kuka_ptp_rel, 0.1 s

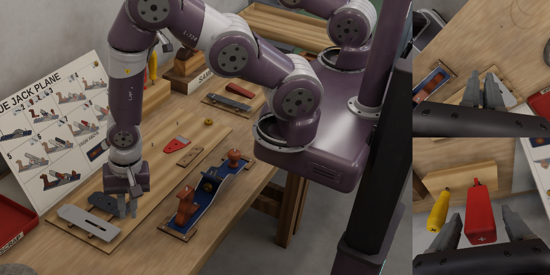R joints -6 68 5 55 -4 31 8, 680 -132 1042, 35 0 -94, 0 100 0, 72. L joints 38 55 -11 131 0 5 -88, 319 389 1015, 0 0 -100, 77 64 0, 13. Torso joints 901. Base. Camera -217 1038 1836, 38 -71 -59, -86 -51 5

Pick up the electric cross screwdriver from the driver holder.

R: PTP_REL {A1 -0.05, A2 1.03, A3 -0.08, A4 -0.81, A5 -0.05, A6 -0.14, A7 0.09}
